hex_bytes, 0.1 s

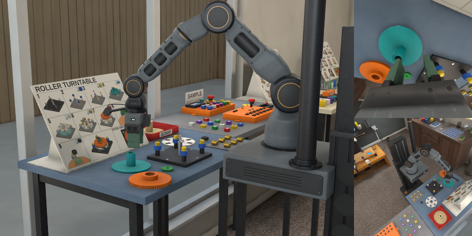R -136 419 1538, -2 100 1, 12 -1 99, 46. Base. Camera 496, 0 22 98, 100 0 0

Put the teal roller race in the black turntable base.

81F78380C8047E87DF825800800800
